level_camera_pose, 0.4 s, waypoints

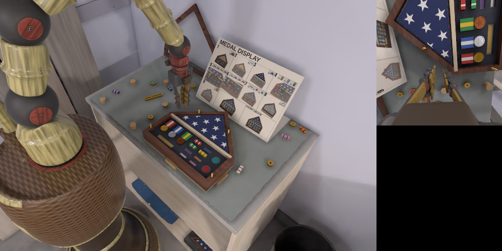R -32 802 862, 1 100 0, -75 1 -66, 20. Base. Camera 909, 0 74 67, 100 0 0
R492701466501600500425501434020 B500500500

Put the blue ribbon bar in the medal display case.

R479704501501600501422501438021
